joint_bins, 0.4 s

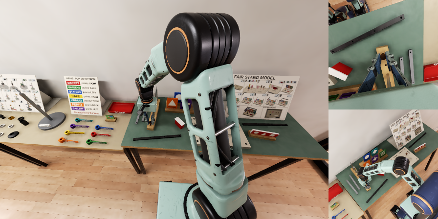R joints -29 28 5 106 -3 47 36, 429 257 62, 0 0 -100, 0 100 0, 18. Torso joints 280. Base. Camera 1 140 618, 70 4 -72, 6 -100 0

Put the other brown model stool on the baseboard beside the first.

128 123 128 126 129 136 127 16 128 128 128 128
